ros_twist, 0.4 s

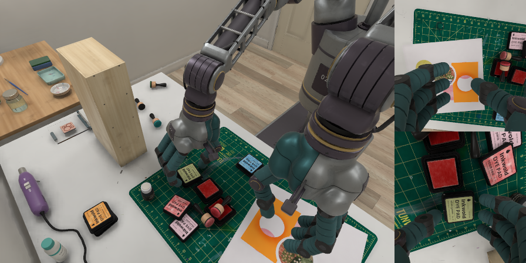R 982 -70 42, 14 -6 -99, 95 -25 15, 78, tips 0 -54 232, 37 51 235, 0 51 235, -37 51 234. L 979 260 185, 13 1 -99, 13 -99 1, 44, tips 0 38 232, 37 -35 235, 0 -35 235, -37 -35 234. Camera 1273 311 707, -46 -52 -72, -75 67 -1

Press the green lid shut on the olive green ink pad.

right_twist: {linear: {x: 0.016, y: 0.003, z: 0.064}, angular: {x: 0.00, y: -0.05, z: 0.01}}
right_gripper: {position: 0.059}
right_thumb: {thumb_x: 0.000, thumb_y: 0.027, thumb_z: 0.000}
right_index: {index_x: 0.000, index_y: -0.027, index_z: 0.000}
right_middle: {middle_x: 0.000, middle_y: -0.026, middle_z: 0.000}
right_ring: {ring_x: 0.000, ring_y: -0.026, ring_z: 0.001}
left_twist: {linear: {x: 0.000, y: 0.000, z: 0.000}, angular: {x: 0.00, y: 0.00, z: 0.00}}
left_gripper: {position: 0.045}
left_thumb: {thumb_x: 0.000, thumb_y: 0.000, thumb_z: 0.000}
left_index: {index_x: 0.000, index_y: 0.000, index_z: 0.000}
left_middle: {middle_x: 0.000, middle_y: 0.000, middle_z: 0.000}
left_ring: {ring_x: 0.000, ring_y: 0.000, ring_z: 0.000}
